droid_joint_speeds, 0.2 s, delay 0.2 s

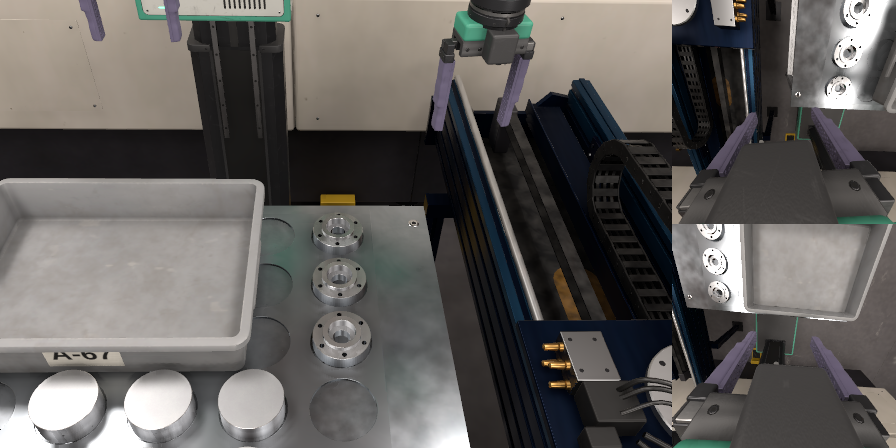R joints 107 28 -75 85 -76 114 -118, 387 -47 321, 0 0 -100, 0 -100 0, 80. L joints -9 109 18 113 110 -89 36, 406 372 213, 1 -1 -100, 14 -99 1, 80. Torso joints 731. Camera 1053 169 643, -72 3 -69, 2 100 2

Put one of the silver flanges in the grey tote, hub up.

[0.00, 0.01, 0.00, 0.01, 0.00, 0.00, 0.00, 0.00, 0.75, -0.48, -0.90, 0.12, -0.30, -0.05, 0.26, 0.00, 0.001]
